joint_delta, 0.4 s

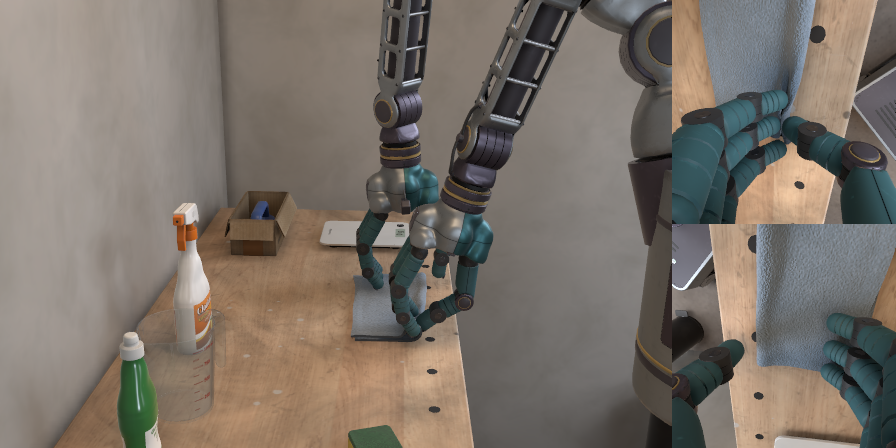R joints 50 32 -25 124 20 12 -47, 174 -641 43, -6 5 -100, 75 -66 -8, 103, tips 0 -67 232, 37 65 235, 0 64 235, -37 64 235. L joints -72 75 -7 103 -52 7 77, 322 -463 43, 19 -22 -96, -70 65 -29, 1, tips 0 13 229, 37 -8 232, 0 -17 236, -37 -8 232. Torso joints 278. Camera 1315 472 699, -61 -72 -33, -76 65 0

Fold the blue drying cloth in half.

R493505497490492506497501t500499500i500500500m500500500r500500500 L500500500500500500500499t500493497i500500500m500509496r500499500
